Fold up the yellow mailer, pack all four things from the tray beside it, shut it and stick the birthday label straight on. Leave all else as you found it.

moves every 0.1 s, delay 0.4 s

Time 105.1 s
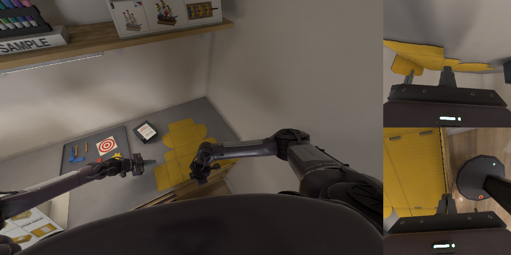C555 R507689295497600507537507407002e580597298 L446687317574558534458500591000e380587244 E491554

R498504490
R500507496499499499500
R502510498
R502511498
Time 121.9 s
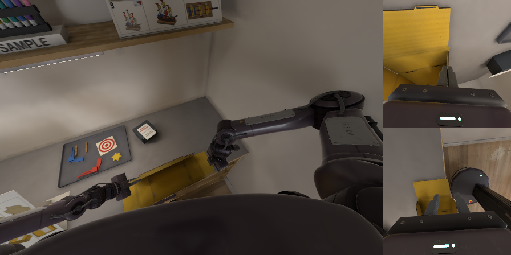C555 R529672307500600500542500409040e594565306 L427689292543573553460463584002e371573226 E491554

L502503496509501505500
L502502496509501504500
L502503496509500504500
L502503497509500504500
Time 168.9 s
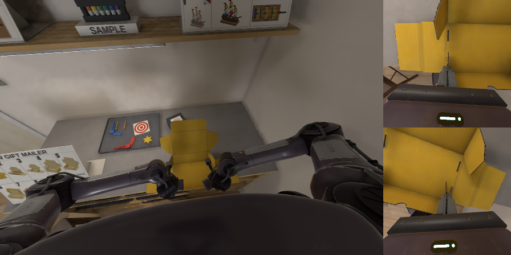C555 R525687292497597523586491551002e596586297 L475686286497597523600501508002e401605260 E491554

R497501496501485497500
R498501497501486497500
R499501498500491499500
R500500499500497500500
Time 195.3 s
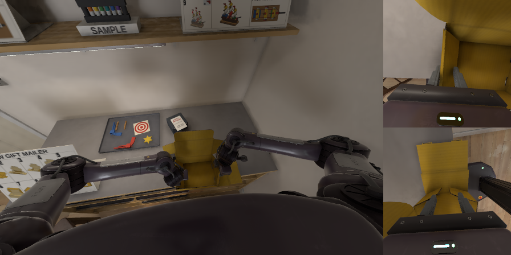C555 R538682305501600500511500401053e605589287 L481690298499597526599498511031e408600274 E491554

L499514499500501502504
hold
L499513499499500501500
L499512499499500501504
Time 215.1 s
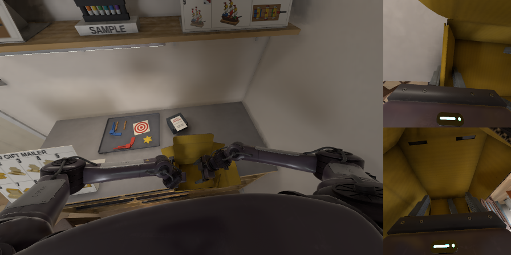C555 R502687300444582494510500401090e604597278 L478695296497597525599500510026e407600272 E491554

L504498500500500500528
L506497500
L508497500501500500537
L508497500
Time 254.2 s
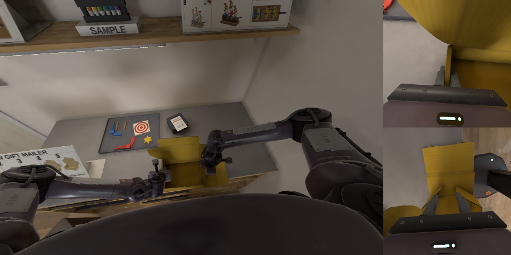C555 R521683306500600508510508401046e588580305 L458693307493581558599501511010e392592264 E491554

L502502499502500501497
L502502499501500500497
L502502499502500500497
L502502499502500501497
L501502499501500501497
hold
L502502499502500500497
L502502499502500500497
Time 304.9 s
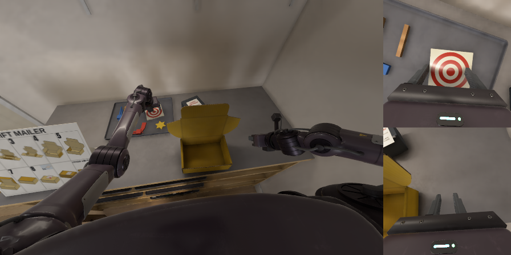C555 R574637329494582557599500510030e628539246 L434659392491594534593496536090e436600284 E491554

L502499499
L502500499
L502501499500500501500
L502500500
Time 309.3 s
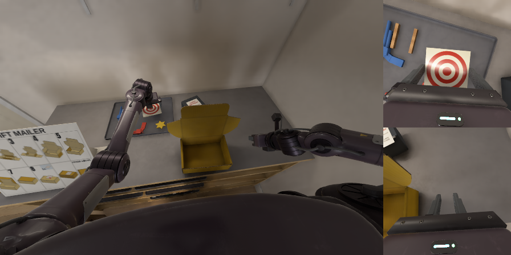C555 R574636329494582557599500510030e628539245 L435647386487594532594502533109e435605278 E491554

L498488460499503500500
L499487459499503500500
L500487459499503500500
L502492460499502500500
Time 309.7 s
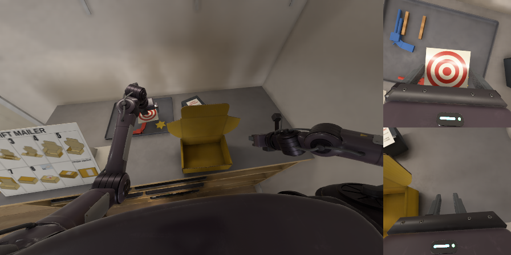C555 R574636329494582557599500510030e628539246 L434642371489594533596501529109e435615268 E491554

L506497463500502500500
L508498464500503500500e505509472
L509498464499503500500
L509499465499503500500
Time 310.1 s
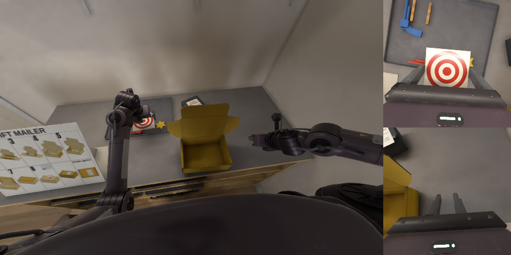C555 R574636329494582557599500510030e628539246 L435637353490594533597501525109e439622255 E491554

L509499465500503500500
L508498465500503500500
L508498465
L509497465499502500500
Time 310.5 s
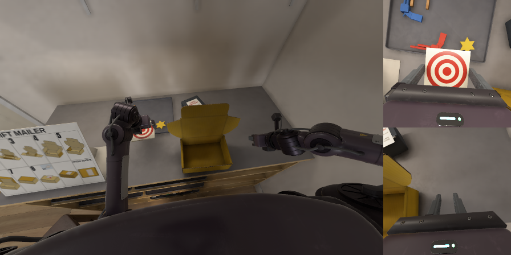C555 R574636329494582557599500510030e628539246 L438636338491594534598502521109e442626242 E491554

L510498466499503500500
L517499475500503500500
L524500485500502500500
L527500491500502500500
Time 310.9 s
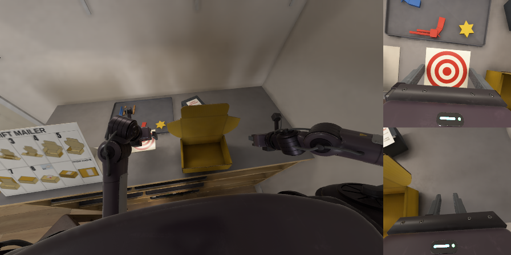C555 R574636329494582557599500510030e628539246 L443635321492594534599502517109e445628225 E491554

L528500493500502499500
L529499492500502499500
L530499491500502499500
L534499495
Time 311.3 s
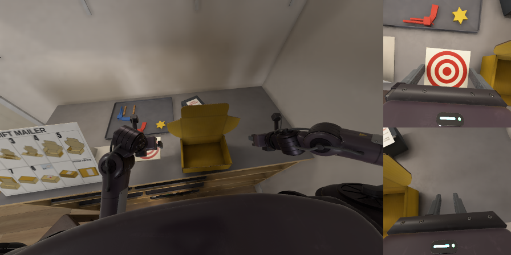C555 R574636329494582557599500510030e628539247 L453635313493594534599502513109e442628218 E491554

L538500500
L540501504
L541501505
L541501505
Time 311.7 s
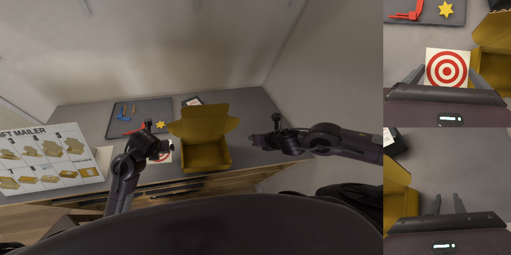C555 R574636329494582557599500510030e628539247 L465635311495594534599502511109e440628219 E491554

L541501504
L541501505
L541500506
L542500506
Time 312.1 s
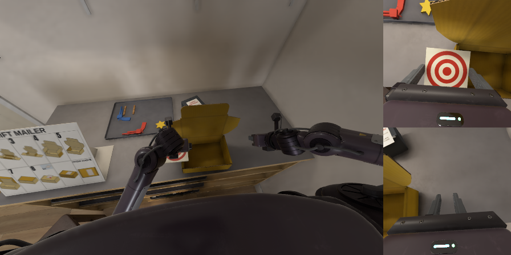C555 R574637329494582557599500510030e628539246 L485636313494594534599502511109e440628233 E491554

L540503505
L531515504
L521527503
L509529502
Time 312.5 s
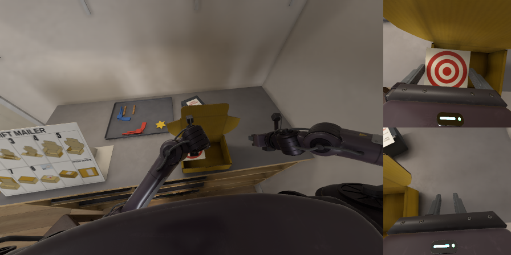C555 R574636329494582557599500510030e628539246 L504636316495594534599502511109e447626245 E491554

L501526501
L498525501
L499523501
L499514500
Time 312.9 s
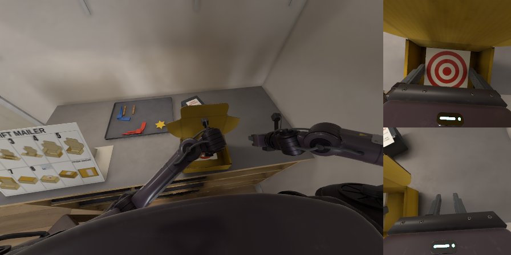C555 R574636329494582557599500510030e627539246 L514645318495594534599502511109e449624250 E491554

hold
L499499499
hold
L499500499
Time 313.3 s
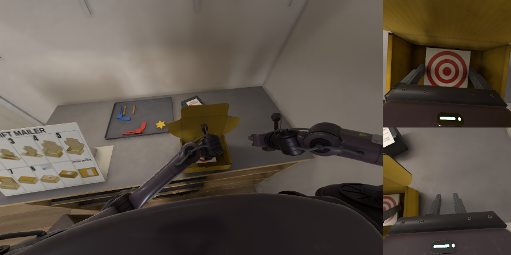C555 R574636329494582557599500510030e628539246 L514655319495594534599502511109e445624251 E491554

L499506499
L499512498
L498512498
L498508499
L499504499
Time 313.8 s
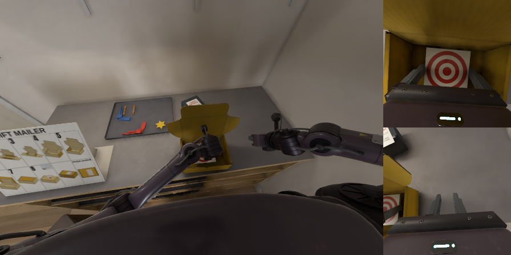C555 R574636329494582557599500510030e628539246 L514657319495594534599501511109e444624251 E491554

hold
hold
L499500499500500501514
hold
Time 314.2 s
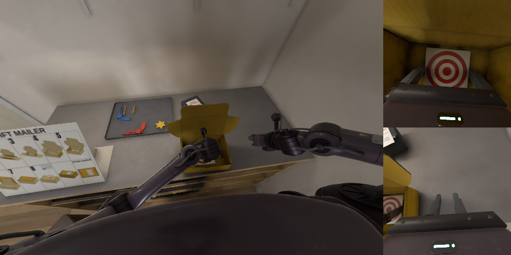C555 R574636329494582557599500510030e628539246 L514661319495594534599501511109e442624252 E491554

hold
hold
hold
hold
hold
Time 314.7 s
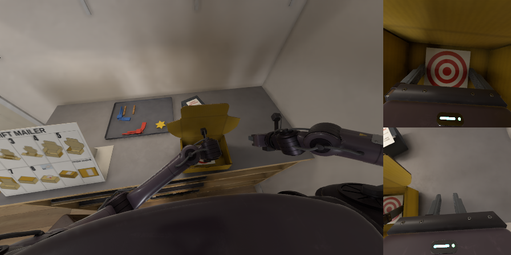C555 R574636329494582557599500510030e628539246 L514661319495594534599501511109e442624252 E491554

L500497499
L500493499
L500490499
L500490499
hold
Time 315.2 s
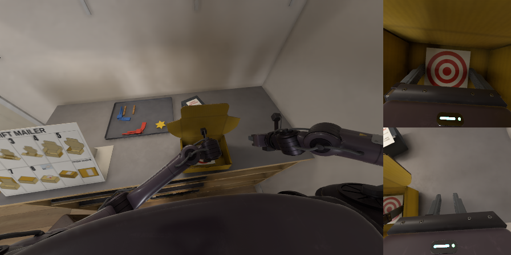C555 R574636329494582557599500510030e628539246 L514661319495594534599502511110e442624252 E491554

L499498499
hold
hold
L499499499
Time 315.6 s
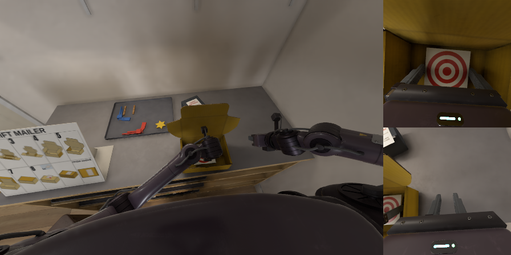C555 R574636329494582557599500510030e628539246 L514658319495594534599502511110e444624251 E491554

hold
L499502499
L499505500
L499504500
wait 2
L500499498500500499497
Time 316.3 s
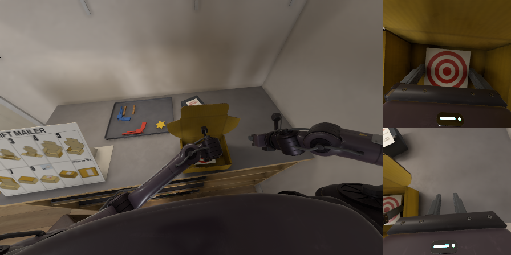C555 R574636329494582557599500510030e628539246 L514658319494594534599502511110e443624252 E491554

hold
L499499499
hold
hold
hold
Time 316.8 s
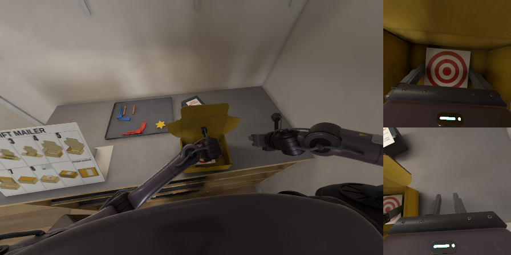C555 R574636329494582557599500510030e628539246 L514659319495594534599501511110e443624252 E491554

hold
hold
L499499499500500500490
hold
hold
L500499499
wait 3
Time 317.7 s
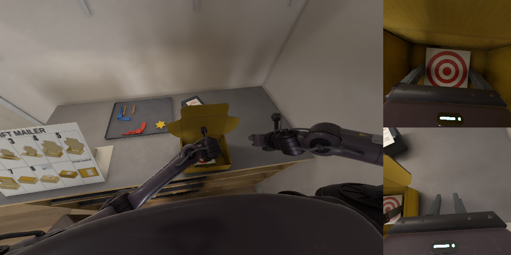C555 R574636329494582557599500510030e628539246 L514659319495594534599501511109e443624251 E491554

hold
L499499499500500500514
hold
hold
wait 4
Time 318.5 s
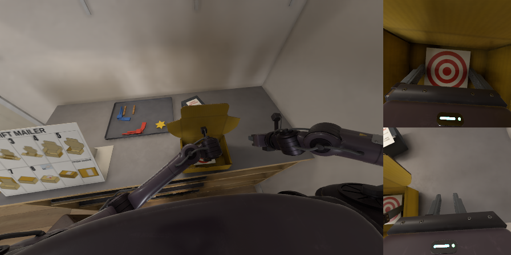C555 R574636329494582557599500510030e628539246 L514659319495594534599501511109e443624251 E491554

L499488498
L499476498500500500460
L497469497500500500460
L495465497499500499460e510501496
L493463497e511500496
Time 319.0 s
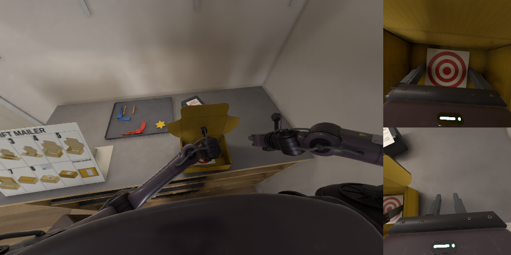C555 R574636329494582557599500510030e628539246 L514659319495594534599501511110e443624251 E491554

L488466497499500499460
L476478495499500500470
L463491493500500500500
L457497492
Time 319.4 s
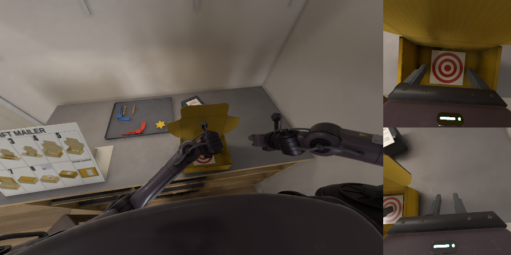C555 R574636329494582557599500510030e628539246 L512644318496594533599500511087e448624249 E491554

L457497492
L457497492
L457497493499500501500
L457497494
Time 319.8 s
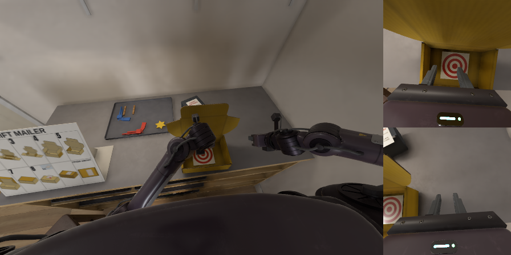C555 R574637329494582557599500510030e627539246 L503637316497595532599500510050e447626243 E491554

L457496494
L457496493
L457497494499500500500
L458499501
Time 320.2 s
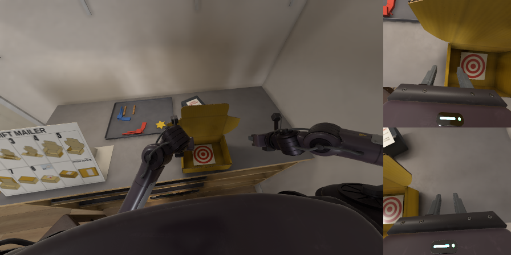C555 R574637329494582557599500510030e628539247 L484636313497595532599500510050e443628231 E491554

L459501508499500500500
L458501512
L459501514499501500500
L468504521
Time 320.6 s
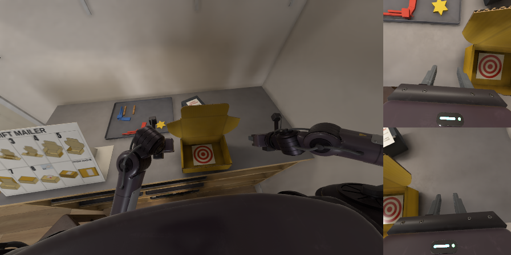C555 R574637329494582557599500510030e628539247 L465634311497595531599500510050e445628221 E491554

L478507529499501501500
L483508534499502501500
L484508536
L484507535500501500500
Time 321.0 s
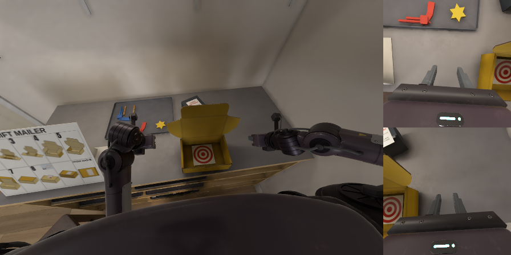C555 R574637329494582557599500510030e628539247 L447635315498596529600499509050e453627222 E491554

L483507534499501500500
L482507534499502500500e495492536
L483507534e495490536
L486510535500501500500e489489533
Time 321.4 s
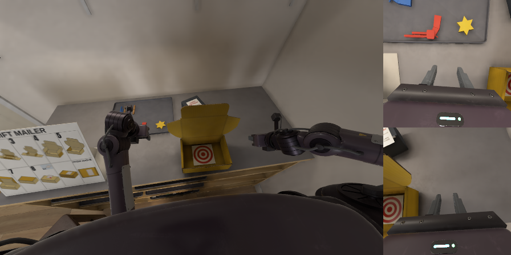C555 R574637329494582557599500510030e628539246 L438639331498596527600500507050e451626239 E491554

L489514535501501500500e481488529
L490515535501501500500e477487528
L491514532501501500500e475486526
L494508520e483491516
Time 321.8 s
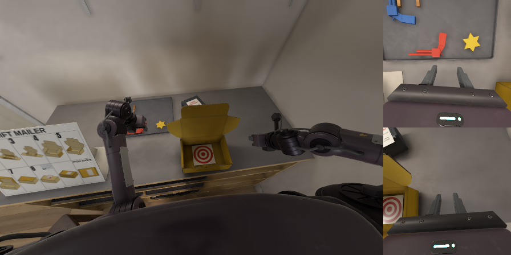C555 R574636329494582557599500510030e628539246 L431643347499597525600500504050e448622255 E491554

hold
hold
L500499498
L499501499
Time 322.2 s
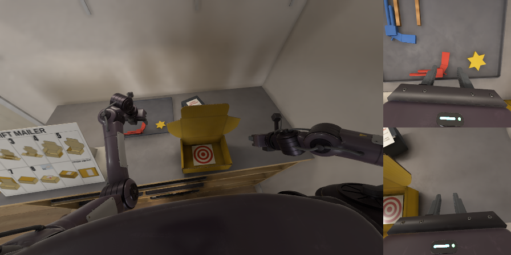C555 R574637329494582557599500510030e628539246 L427649361499597526600500503050e439617264 E491554

L498508500500501500500
L497514500
L496517500500501500500
L496517500500501500500
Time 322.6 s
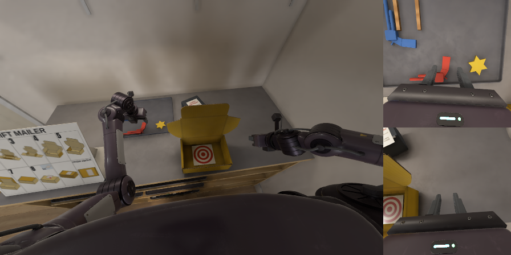C555 R574636329494582557599500510030e628539246 L426649362499596526600500503050e439617264 E491554

L498516500
L499514499e489498500
L499508499
hold
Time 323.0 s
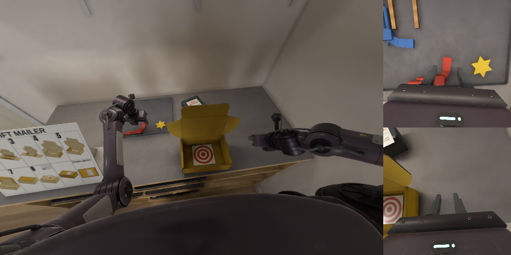C555 R574637329494582557599500510030e628539246 L426655362500597526600500502050e436618263 E491554

hold
hold
L500499498500500500494
hold
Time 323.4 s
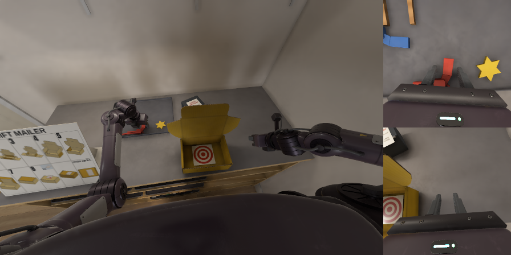C555 R574637329494582557599500510030e628539246 L425661363500597526600500501050e433617263 E491554

L499500499
hold
L499499499
L499499499500500500494
hold
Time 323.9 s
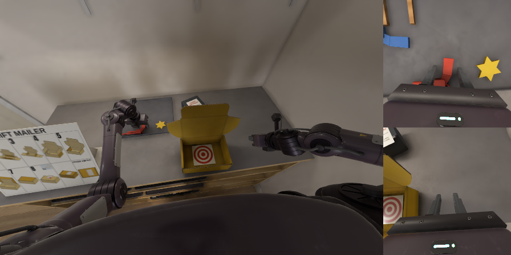C555 R574637329494582557599500510030e628539246 L425661363500597526600500501050e433618263 E491554

L500499499500500500494
hold
L499499499501500500494
hold
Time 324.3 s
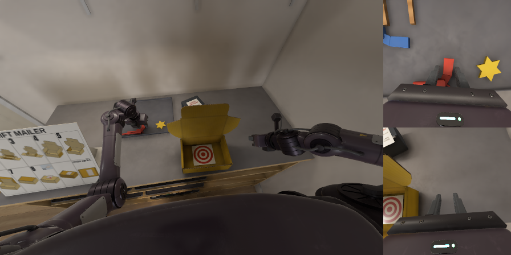C555 R574637329494582557599500510030e628539246 L425661363500597526600500501038e433617263 E491554

L499500499500500500494
hold
L500500499500500499494
hold
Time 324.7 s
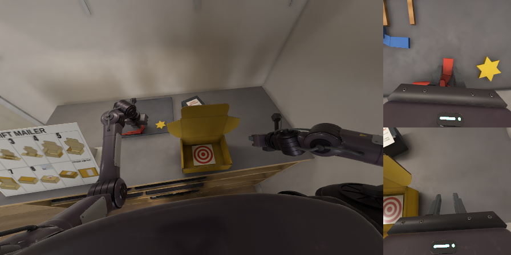C555 R574637329494582557599500510030e628539246 L425661363499596526600500501026e432618262 E491554

L500500498500501500494
hold
L499499499
hold
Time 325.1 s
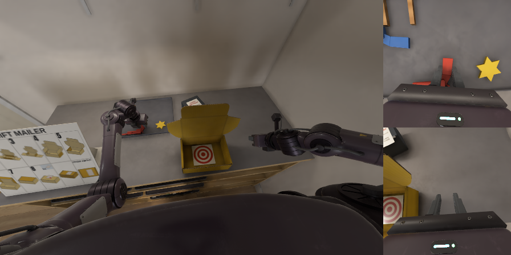C555 R574637329494582557599500510030e628539246 L425661363500597526600500501023e433617263 E491554

hold
hold
L499493499
L500486498
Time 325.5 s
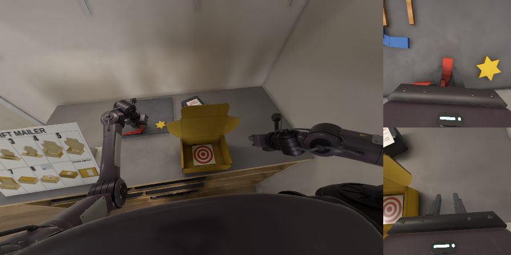C555 R574637329494582557599500510030e628539246 L425661363500597526600500500023e433618263 E491554

L502481496
L505478495
L505477494
L505479494
L503487496
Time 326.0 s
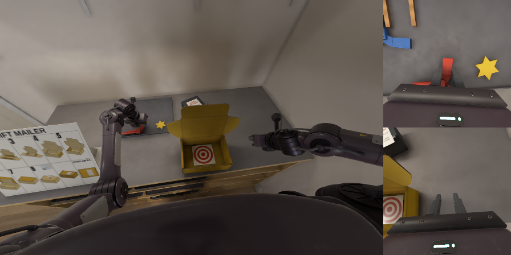C555 R574637329494582557599500510030e628539246 L425657362500597526600500500023e435617263 E491554

hold
hold
hold
hold
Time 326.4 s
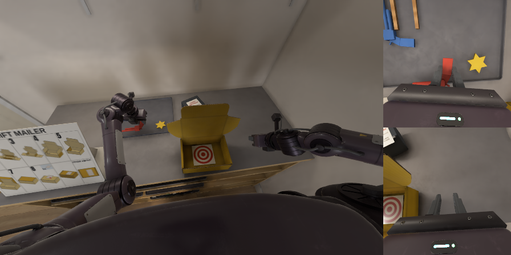C555 R574637329494582557599500510030e628539246 L427649361500596526600500500023e440617264 E491554

hold
Le499502498
hold
Le499503495
hold
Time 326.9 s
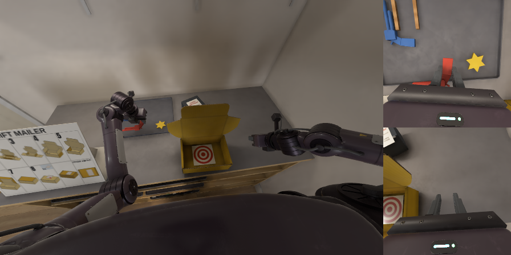C555 R574637329494582557599500510030e628539246 L428648360500597526600500500023e441617265 E491554

Le499503495
L501496494500499500500
L507489482
L511482472500499500500
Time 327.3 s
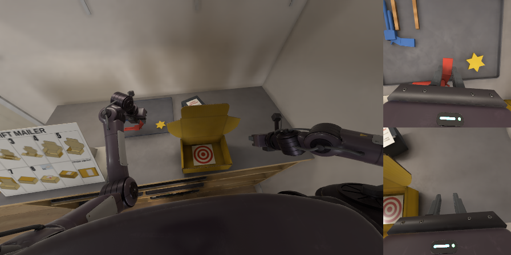C555 R574637329494582557599500510030e628539246 L428648360500597526600500500023e441618263 E491554

L513480466500498500500
L513482465
L513489464e512508475
L513494464500500500500e507509470
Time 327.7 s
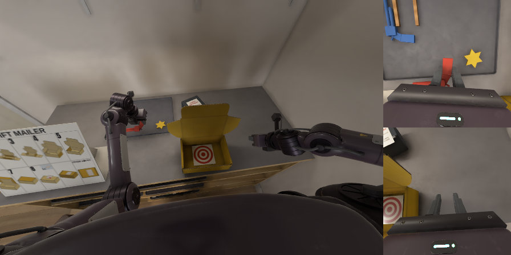C555 R574636329494582557599500510030e628539246 L431643354500597526600500502023e446621257 E491554

L513496464e505508469
L513497464e505506469
L513496464e505504469
L513495464500500500500
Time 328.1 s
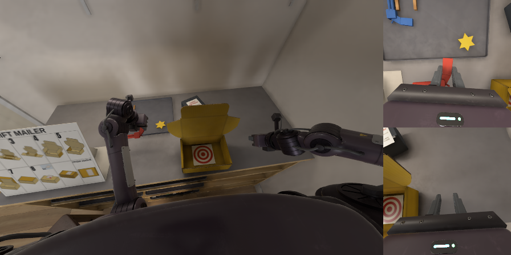C555 R574637329494582557599500510030e628539246 L437638339499596527600500503023e452625245 E491554

L513495464
L516496468
L522497477501500499500
L526499485
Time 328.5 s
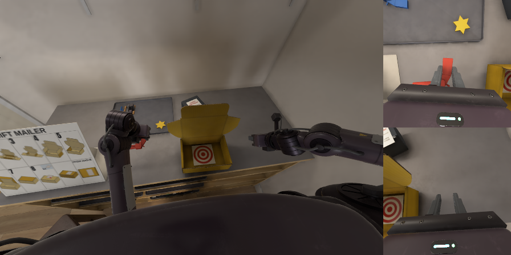C555 R574637329494582557599500510030e628539246 L442636325499596527600500503023e453627235 E491554

L529499488
L530498489501500500500
L529499488
L531500490
